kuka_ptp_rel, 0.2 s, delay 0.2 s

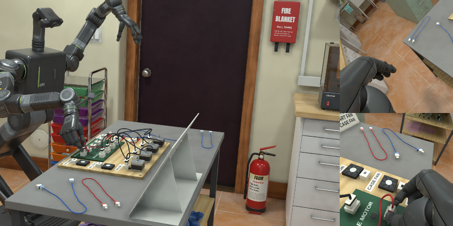R joints 72 46 -56 74 -153 80 -76, 678 -437 911, 46 8 -89, 27 -96 5, 3, tips 17 34 125, 16 59 126, 7 45 62, -10 43 56, -22 42 51. L joints 4 136 39 99 123 -76 35, 406 267 1261, 0 0 -100, -100 0 0, 96, tips 15 12 123, 21 -106 124, 4 -106 125, -13 -107 122, -28 -104 102. Torso joints 231. Base. Camera 1751 -1759 1498, -45 86 -25, 88 48 5

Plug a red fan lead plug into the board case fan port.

R: PTP_REL {A1 2.30, A2 4.22, A3 -0.85, A4 5.81, A5 2.72, A6 -2.36, A7 -10.66}
R: GRIP(12.6)
R: SET_thumb({thumb_x -1.1, thumb_y -4.6, thumb_z -0.1})
R: SET_index({index_x -1.0, index_y 6.4, index_z -1.0})
R: SET_middle({middle_x 0.0, middle_y -1.0, middle_z 4.2})
R: SET_ring({ring_x 0.4, ring_y -0.4, ring_z 4.2})
R: SET_little({little_x -0.2, little_y -0.6, little_z 2.5})
